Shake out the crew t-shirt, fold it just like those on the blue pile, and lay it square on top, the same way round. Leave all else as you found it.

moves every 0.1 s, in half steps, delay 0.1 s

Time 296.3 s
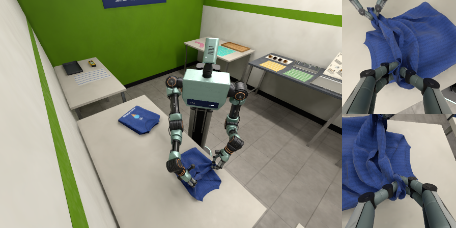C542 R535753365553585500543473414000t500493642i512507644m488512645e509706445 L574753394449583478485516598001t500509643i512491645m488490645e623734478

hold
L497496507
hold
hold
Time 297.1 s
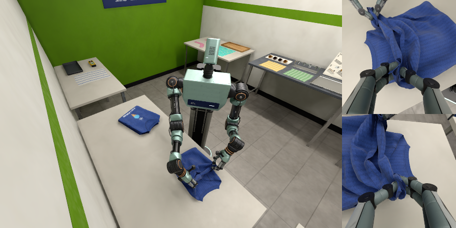C542 R535753365553585500543473414000t500493642i512507644m488512645e509706445 L574753394449583478485516598001t500509643i512491645m488490645e623734478

hold
L500498502
R500502500 L502502500
R501508496 L506508499
R501514494 L510514498
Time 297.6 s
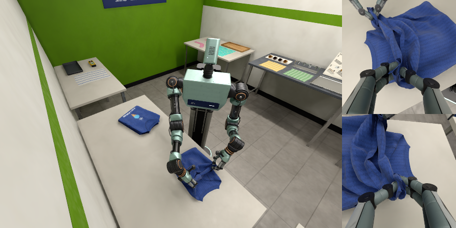C542 R535753365553585500543473414000t500493642i512507644m488512645e509705445 L574753394449583478485516598001t500509643i512491645m488490645e624734478

R500516492 L512516497
R502516491 L512516497
R502514489500500500500 L510516498
R501516494 L507516496
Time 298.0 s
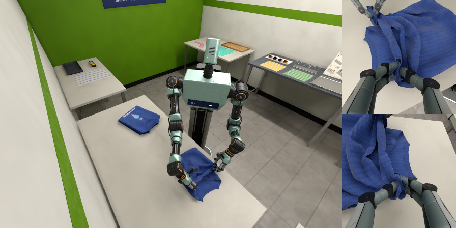C542 R536757363553585500543473414000t500493642i512507644m488512645e508702442 L577757393449583478485516598001t500509643i512491645m488490645e628734478

R499514496 L506516499498498500500
R500516498498500500500 L506516499498496500500
R502514498 L504516501498494500500
R502514498498500498500 L504516499500494500500
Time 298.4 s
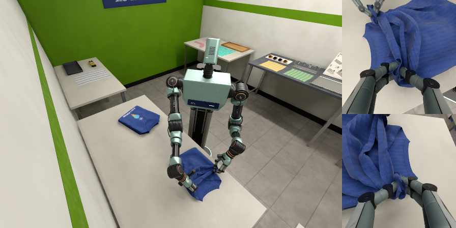C542 R536760361553585500543473414000t500493642i512507644m488511645e507700440 L578760392449583477484517597001t500509643i512491645m488490645e629734480

R500514498498500498500 L504516499500494500500
R500516498 L503516497
R502514498498502500500 L504516499498496500500
R500510498 L504512499498496500500
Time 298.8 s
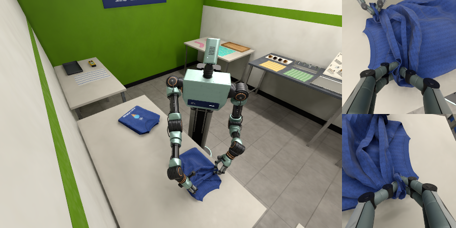C542 R536763360553584499543472414000t500493642i512507644m488512645e506698439 L579764391449583475480517597001t500509643i512491645m488490645e630733480

R500506502498500500500
hold
hold
hold
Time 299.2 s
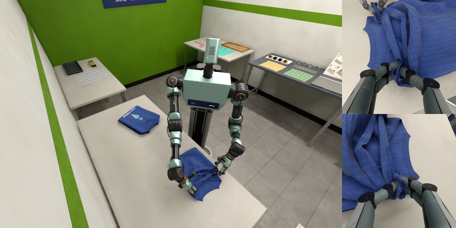C542 R536765360553585498543471415000t500493642i512507644m488512645e506697439 L579765391450582474479518596001t500509643i512491645m488490645e630733481

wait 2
R500496502 L500498500t500492497m500507498
R500494500t500518490i500486493m500482492 L502496498t500493497i500507498m500506498
R502494498t500513494i500491496m500487495 Lt500496499i500504499m500504499
R502494500t500511496i500492497m500488496 L502496498t500503500i500498500m500499500
R502494500t500506497i500496498m500492497 L502496498t500507502i500494501m500495501
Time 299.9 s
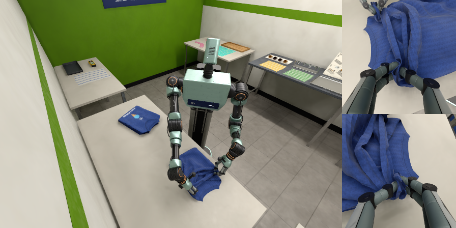C542 R537765359553585498543471415000t500492642i512507644m488512645e506696438 L579765390450582474479518596001t500509644i512491646m488490646e630733481

R502494500t500497501i500504501m500500499 L502494498t500508502i500493501m500494501
R502492500t500490503i500509502m500505501 L502494498502500498500t500508502i500493501m500493501
R502494500t500490503i500510502 L502494498
R502494500t500487502i500510501m500508501 L502494498t500505500i500495500m500495500
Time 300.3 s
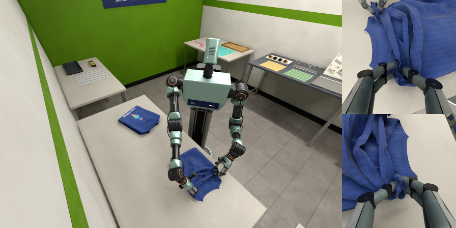C542 R537764358553585498543471415009t500487644i512512646m488514646e506694437 L580765389450583474479517596017t500518646i512484647m488484647e630733479

R502494500t500493500m500505500 L502496498i500497500
Rt500497500i500503500 L500496500
hold
hold
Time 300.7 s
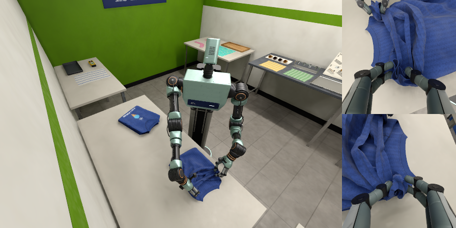C542 R538763358553585498543471415024t500478645i512520646m488520646e506693436 L580764389451583474479517596024t500521646i512480647m488480647e631733478

hold
hold
R499496504
R499496506
R499496506
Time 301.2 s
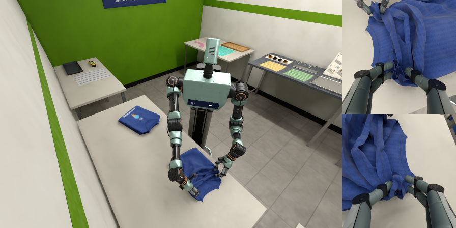C542 R538763358553585498543471415024t500479645i512520646m488520646e506693436 L580764389451583474479517596024t500521646i512480647m488480647e631733478

R499496506
hold
hold
hold
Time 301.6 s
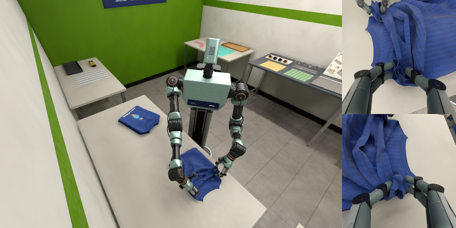C542 R538763358553585498543471415024t500479645i512520646m488520646e506694437 L580764389451583474479517596024t500521646i512480647m488480647e631733478

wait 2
B501501500
hold
B501501500
B501501500
B502502500
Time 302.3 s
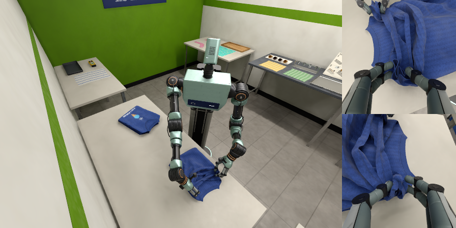C542 R538763358553585498543471415024t500479645i512520646m488520646e507694436 L580764388451583474479517596024t500521646i512480647m488480647e631733478

B502503500
B503503500
B503503500
B503503500
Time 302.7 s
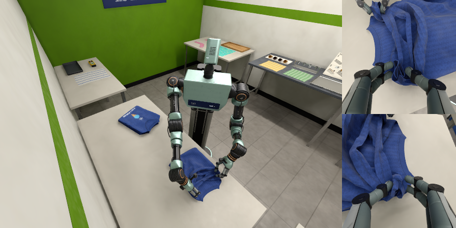C542 R539763356553585498543471415024t500479645i512520646m488520646e507694435 L581764387451583474479517596024t500522646i512480647m488480647e632733477

B503503500
B503503500
B503504500
B504504500
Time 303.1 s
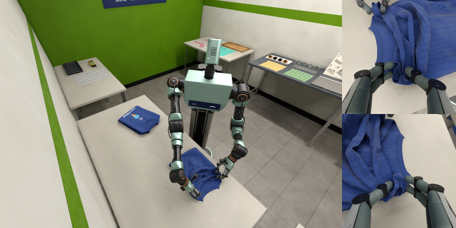C542 R539763355553585498543471415024t500479645i512520646m488520646e508694434 L582764386451583474479517596024t500522646i512480647m488480647e633733476

B504504500
B504504500
B504504500
B504504500
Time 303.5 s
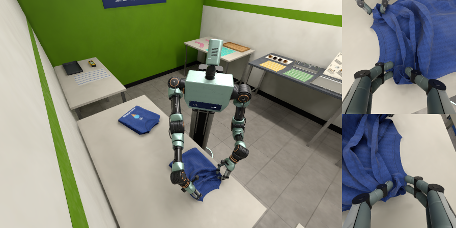C542 R541763353553585498543471415024t500479645i512520646m488520646e510694431 L583764384451583474479517596024t500522646i512480647m488480647e634733473

B504504500
B504505500
B504504500
B503504500
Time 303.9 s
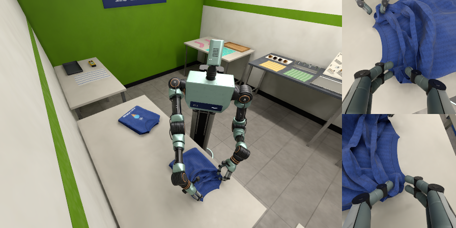C542 R542763351553585498543471415024t500479645i512520646m488520646e511694429 L585764382451583474479517596024t500522646i512480647m488480647e635733471

B503504500
B503504500
B504503500
B503503500
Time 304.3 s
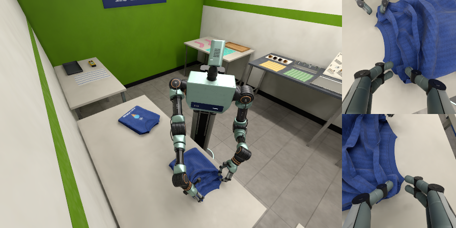C542 R543763349553585498543471415024t500479645i512520646m488520646e512694428 L586764380451583474479517596024t500522646i512480647m488480647e637733470

B503503500
B502503500
B503502500
B502502500
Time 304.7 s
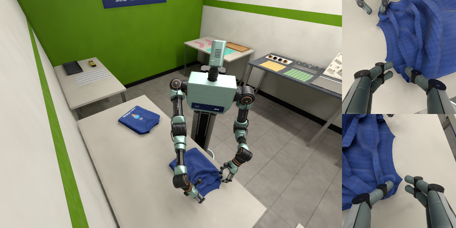C542 R544763348553585498543471415024t500479645i512520646m488520646e513694427 L587764379451583474479517596024t500522646i512480647m488480647e637733468

B502502500
hold
B501501500
hold
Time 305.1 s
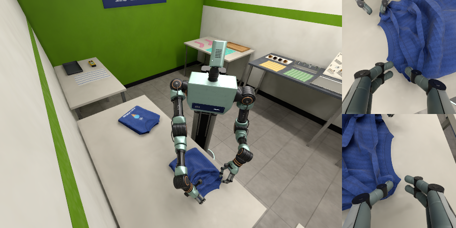C542 R545763347553585498543471415024t500479645i512520646m488520646e513694426 L587764378451583474479517596024t500522646i512480647m488480647e638733468

hold
hold
hold
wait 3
R498484502t500499500i500502500m500501500 L502474502t500503500i500497500m500497500
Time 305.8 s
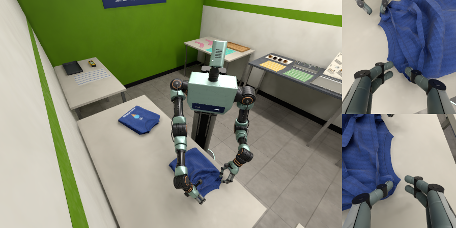C542 R545763347553585498543471415024t500479645i512520646m488520646e514694426 L587764378451583474479517596024t500522646i512480647m488480647e638733468

R498470500t500497500i500503500m500503500 L509450502498500500500i500496500m500496500
R500462500 L512438508t500511500i500488500m500488500
R499464506502502498500t500496500i500504500m500504500 L513450513t500515500i500485500m500485500
R495468524506506492500t500497500m500503500 L508468510
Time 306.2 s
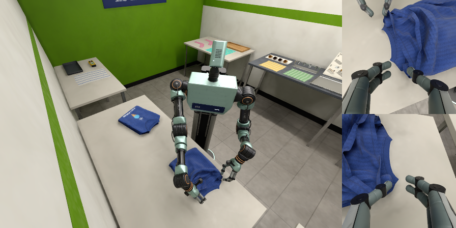C542 R545757347554584498543471414030t500476645i512523646m488523646e514696427 L590754379450583474479518596043t500531646i512471647m488470647e643732465

R487474544511508487500t500496500i500504500m500504500
R482478555515510484500t500496500i500504500m500504500
R480478558514510482500t500496500i500504500m500504500
R482478557515510482500t500496500i500504500m500504500
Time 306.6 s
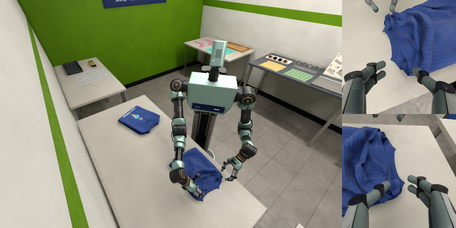C542 R542752356561579501534475409039t500471646i512527647m488527647e513707435 L590753379450583474479518596057t500538646i512464647m488463647e644732465

R484480559515510484500t500496500i500504500m500504500
R484488557513510485500i500504500m500504500
R484498559510510488500t500497500i500504500m500504500
R484504559508510488500t500497500 L498498502
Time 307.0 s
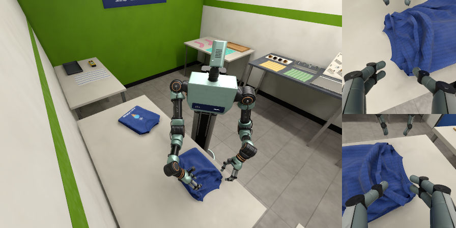C542 R539750366569573503525479406046t500468646i512531647m488531647e511714442 L590753379450583474479518596058t500538646i512464647m488463647e644732465

R486502558506510488500t500496500i500504500m500504500
R484504559506510488500
R484502557506510488500t500497500i500504500m500504500
R484504557508510488500
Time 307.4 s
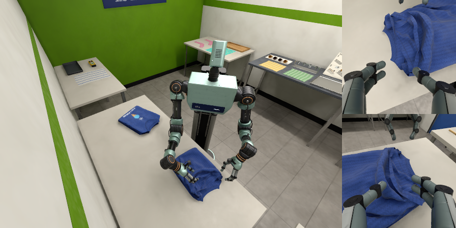C542 R536750379575566499515482403054t500464645i512535647m488535647e508724457 L590753379450583474479518596058t500538646i512464647m488463647e644732465

R484504559508510488500t500497500i500503500m500503500
R484506559506512488500
R484504559506512488500t500496500i500503500m500503500
R484504557506510488500
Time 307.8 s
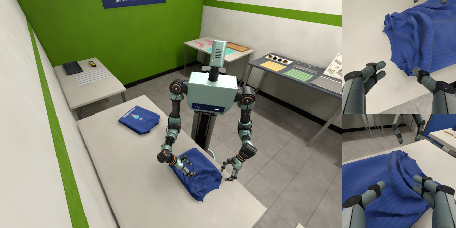C542 R534751389579561496507485401059t500461645i512538647m488538647e505729466 L590753379450583474479518596058t500538646i512464647m488463647e644732465

R486504554506510490500
R491500535
R497498515
hold
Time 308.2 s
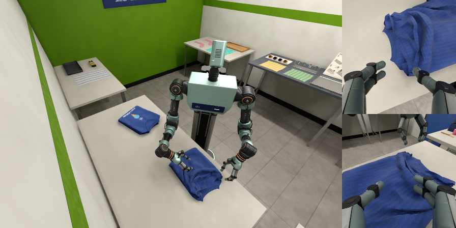C542 R531752398582557493501487401063t500459645i512539646m488539647e501732478 L590753379450583474479518596058t500538646i512464647m488463647e644732465

hold
hold
hold
R500498500
hold
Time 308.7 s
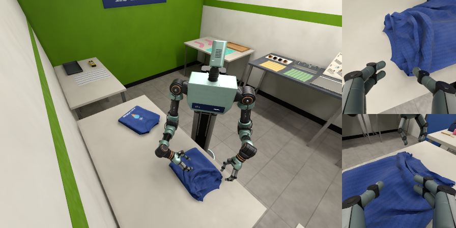C542 R531752398582557494501488401063t500459645i512539646m488539647e501732478 L590753379450583474479518596058t500538646i512464647m488463647e644732465

hold
hold
R497514507504500499500
R494528512508500498500
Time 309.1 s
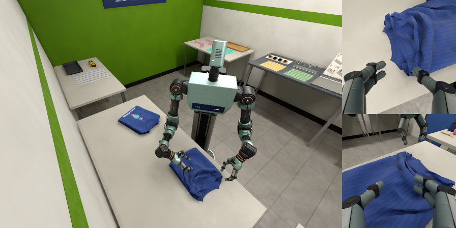C542 R531752398582557494501488401063t500459645i512539646m488539647e501732478 L590753379450583474479518596058t500538646i512464647m488463647e644732465

R493536514508500498500
R492534512508500500500
R499532504
R505526495
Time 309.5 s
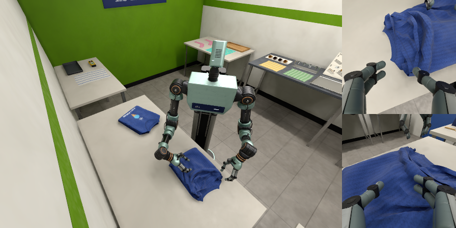C542 R530760400582557497501494400063t500459645i512539646m488540647e500732479 L590753379450583474479518596058t500538646i512464647m488463647e644732465

R511516487
R513504485
R514498482
R513498483
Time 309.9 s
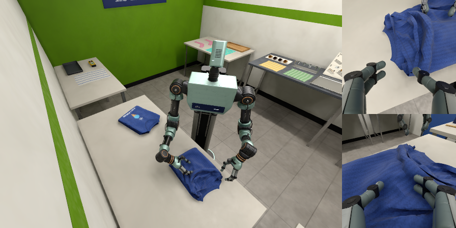C542 R532762396582557497501494400063t500459645i512539646m488540647e503731475 L590753379450583474479518596058t500538646i512464647m488463647e644732465

R515498482
R514498482
R513498483
R513498483
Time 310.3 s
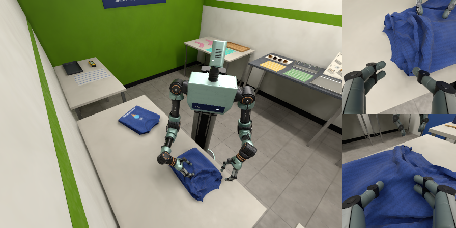C542 R535762393582557498501494400063t500459645i512539646m488539647e505731472 L590753379450583474479518596058t500538646i512464647m488463647e644732465

R514498480
R515498482
R513498483
R513498483
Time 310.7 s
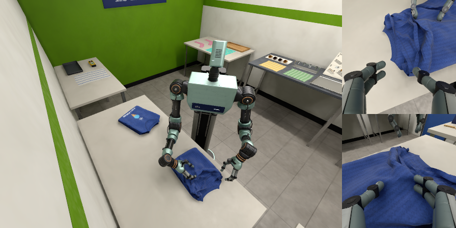C542 R538762388582557497501494400063t500459645i512539646m488539647e507729468 L590753379450583474479518596058t500538646i512464647m488463647e644732465

R513498483
R515498482
R514498482
R514500482
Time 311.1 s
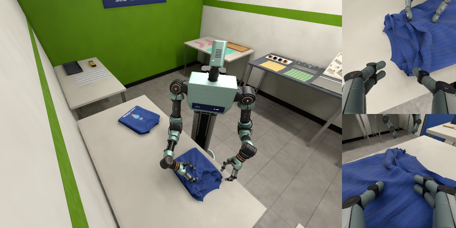C542 R540762385582557497501494400063t500459645i512539646m488539647e508728465 L590753379450583474479518596058t500538646i512464647m488463647e644732465

R512500481
R512500481
R514500480
R513500483
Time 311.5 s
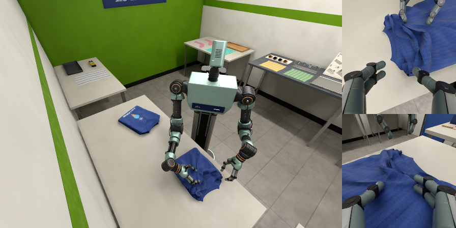C542 R543763381582557498501494400063t500459645i512539646m488539647e510727461 L590753379450583474479518596058t500538646i512464647m488463647e644732465

R508500490
hold
hold
hold
hold
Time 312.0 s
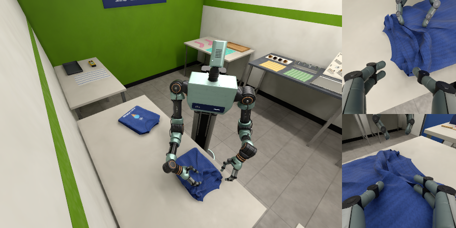C542 R545763379582557497501494400063t500459645i512539646m488540647e511725458 L590753379450583474479518596058t500538646i512464647m488463647e644732465

hold
R505498495
R509500486
R514500480
R514500482
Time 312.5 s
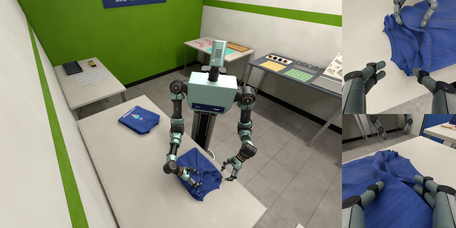C542 R546763377582557497501494400063t500459645i512539646m488540647e511725457 L590753379450583474479518596058t500538646i512464647m488463647e644732465

R514498480
R512500481
R513500483
R513500483
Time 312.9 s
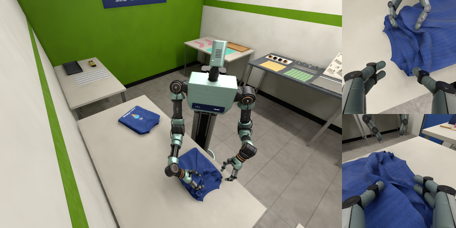C542 R549764372582557498501494400063t500459645i512539646m488540647e512721452 L590753379450583474479518596058t500538646i512464647m488463647e644732465

R514500480
R514498480
R514500480
R512500481
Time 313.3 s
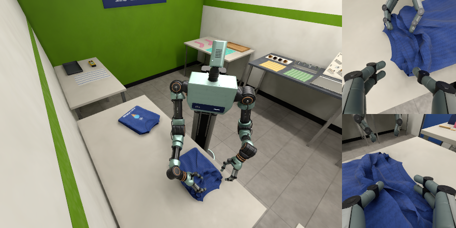C542 R552764367582557497501494400063t500459645i512539646m488540647e513718447 L590753379450583474479518596058t500538646i512464647m488463647e644732465

R513500483
R512498481
R512498481
R514500480
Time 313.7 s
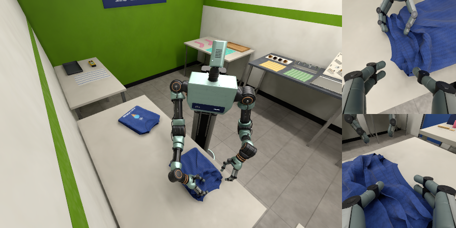C542 R554764363582557498501494400063t500459645i512539646m488540647e513714442 L590753379450583474479518596058t500538646i512464647m488463647e644732465

R514500480
R514498480
R512498481
R513496483
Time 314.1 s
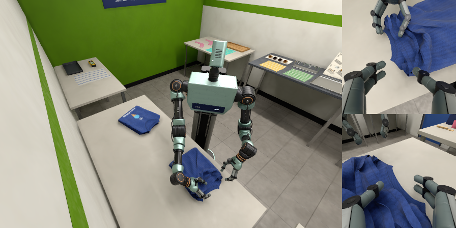C542 R557765359582557498501494400063t500459645i512539646m488540647e513709437 L590753379450583474479518596058t500538646i512464647m488463647e644732465

R507484486
R502470489
R498462490
R500462492
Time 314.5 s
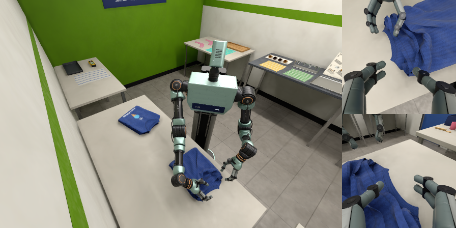C542 R558760355582557497501494400063t500459645i512539646m488540647e513706434 L590753379450583474479518596058t500538646i512464647m488463647e644732465

R499474496
R500488500
hold
hold
R490492508501498504500t500497500i500503500m500503500 L491494506505496503500t500503500i500496500m500496500
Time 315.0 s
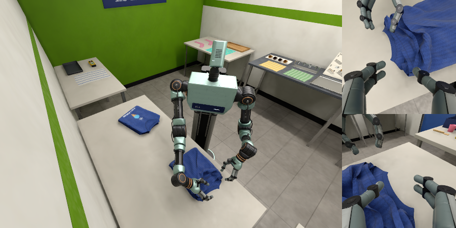C542 R558757354582557497501494400063t500459645i512539646m488540647e514706434 L590753379450583474479518596058t500538646i512464647m488463647e644732465

R480486513504494509500t500496500i500504500m500504500 L484490512509494504500t500504500
R475482516505492511500t500495500i500506500m500505500 L479486515509494504500t500506500i500493500m500493500
R474480514505492511500i500504500m500504500 L479486515509494504500t500503500i500496500m500497500
R475482516505494513500t500495500i500505500m500505500 L479488515509492504500t500507500i500493500m500493500
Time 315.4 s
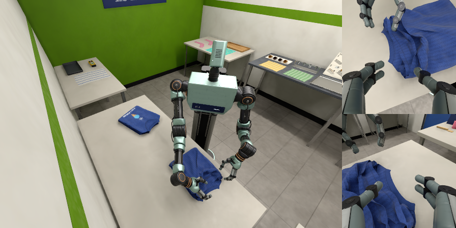C542 R555755357579562502505497400072t500455645i512544647m488543647e513706434 L587751381449583476475512596067t500543646i512459647m488459647e639733465

R476482513505494513500m500504500 L479490515511492504500t500504500i500496500m500496500
R477482515505492513500t500495500i500506500m500506500 L479488517511492504500t500508500i500492500m500492500
R476482513505492511500i500504500m500504500 L479488517509494504500t500504500i500496500m500496500
R476482513505492511500t500495500i500506500m500506500 L479488515509494504500t500507500i500492500m500492500
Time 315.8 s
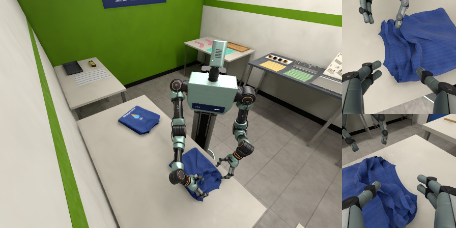C542 R550752359572569508510501400082t500450646i512549647m488549647e513706434 L583749384448583480469504595080t500549646i512452647m488452647e632734466

R477484515505494511500t500497500i500503500m500503500 L479488515512494506500t500503500i500497500m500497500
R476482513505494513500t500494500i500506500m500506500 L479488515512492506500t500507500i500492500m500492500
R477484515505492513500t500497500i500502500m500502500 L479488515509492504500t500503500i500497500m500497500
R476480513505492511500t500494500i500506500m500506500 L479488515509494504500t500508500i500492500m500492500
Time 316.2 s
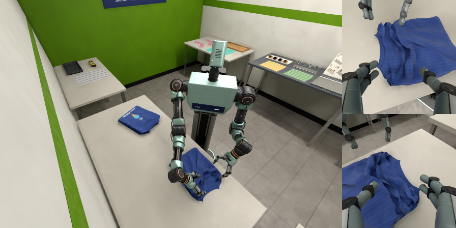C542 R545749362566574513514505401092t500445646i512554647m488554647e513705433 L578747387446582483464496593092t500555646i512446647m488446647e626734466

R477482515505492511500t500498500i500502500m500503500 L481488517509494504500t500503500i500498500m500498500
R476482513505492513500t500494500i500507500m500507500 L481488517511492504500t500508500i500492500m500492500
R479484515505492513500t500498500i500503500m500502500 L479490515511492504500t500503499i500497499m500497499
R476484513505494513500t500493500i500507500m500506500 L479488515509494504500t500509499i500491499m500491499
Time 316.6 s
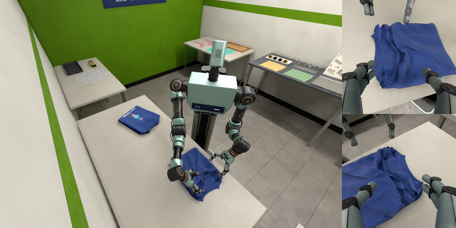C542 R540746364558579519519510402102t500440646i512559647m488559647e513704432 L574745390445582486460488591105t500562646i512440647m488440647e619734467

R478486511505494511500 L481490515509494504500
L488492511507496503500t500505500m500495500
Li500498500
R500498502
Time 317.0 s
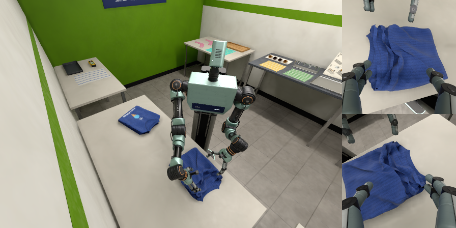C542 R536744366553582523521514403112t500434646i512564647m488564647e513703432 L571743392443582489457482589119t500569645i512433646m488433646e615733468

hold
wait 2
B503503500
B510512500
B518522500
